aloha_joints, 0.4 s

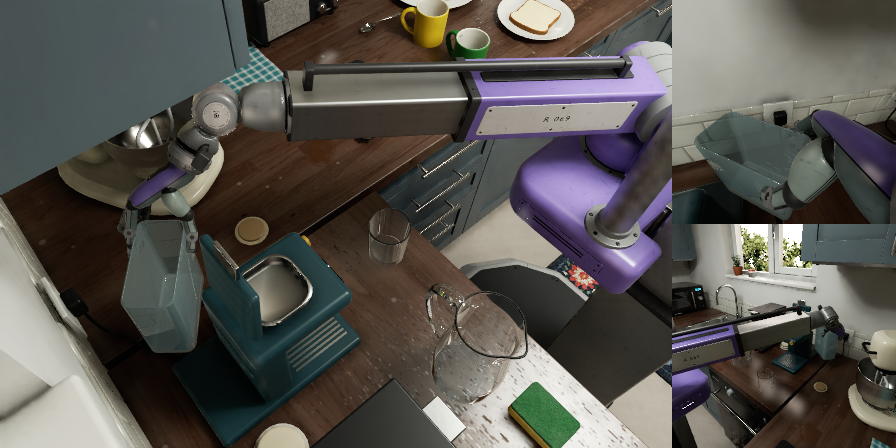R joints -60 97 244 30 -58 9, 364 786 208, -49 30 -82, 56 83 -2, 70, tips 15 6 123, 20 93 122, 4 90 124, -13 90 120, -28 86 105. Torso joints 694. Camera -155 865 952, 43 -35 -83, -63 -77 0
[-1.047, 1.686, 0.244, 0.519, -1.004, 0.160, 0.75, 0.015, 0.006, 0.123, 0.020, 0.093, 0.122, 0.004, 0.090, 0.124, -0.013, 0.090, 0.120, -0.028, 0.086, 0.105, 0.694]

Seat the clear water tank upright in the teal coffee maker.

[-1.064, 1.676, 0.279, 0.638, -1.094, -0.021, 0.61, 0.018, 0.055, 0.107, 0.020, 0.077, 0.123, 0.005, 0.072, 0.122, -0.012, 0.084, 0.120, -0.028, 0.087, 0.106, 0.694]
